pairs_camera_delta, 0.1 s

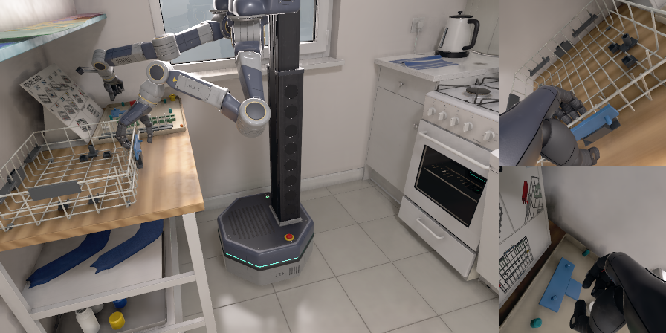R -655 -319 1483, 6 86 50, -24 -47 85, 9, tips 18 30 106, 18 64 107, 6 44 74, -10 40 66, -21 39 60. L -359 -82 991, 7 86 50, 96 -19 20, 51, tips 15 -14 124, 21 -80 125, 4 -79 125, -12 -80 121, -28 -82 109. Base. Camera 1328, -6 -86 -50

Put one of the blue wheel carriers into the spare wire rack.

R: position x=+0 y=+0 z=+0 grip=+1 thumb thumb_x=+0 thumb_y=+0 thumb_z=+0 index index_x=+0 index_y=+0 index_z=+0 middle middle_x=+0 middle_y=+0 middle_z=-1 little little_x=+0 little_y=+0 little_z=+0 | L: position x=+0 y=+3 z=+2 rotation rx=-0.1 ry=+0.0 rz=+0.0 grip=+1 thumb thumb_x=+0 thumb_y=+0 thumb_z=+0 index index_x=+0 index_y=+0 index_z=+0 middle middle_x=+0 middle_y=+0 middle_z=+0 ring ring_x=+0 ring_y=+0 ring_z=+0 little little_x=+0 little_y=+0 little_z=+0 | base forward=+0 left=+0 turn_left=+0.0
